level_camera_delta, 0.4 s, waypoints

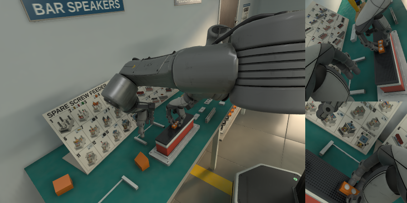R 57 458 596, -2 100 1, -77 -2 64, 14, tips 16 35 134, 25 65 136, 7 65 135, -11 44 68. L -67 387 491, 0 100 0, -25 0 -97, 65, tips 12 -11 134, 26 -91 136, 7 -91 135, -11 -43 71. Base. Camera 565, -5 49 87, 99 11 0

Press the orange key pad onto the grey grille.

R500497500500500500486t500502499i500498499m500498499r500500500 L500500500500500500499t500500500i500500500m500500500r500500499 B500500500
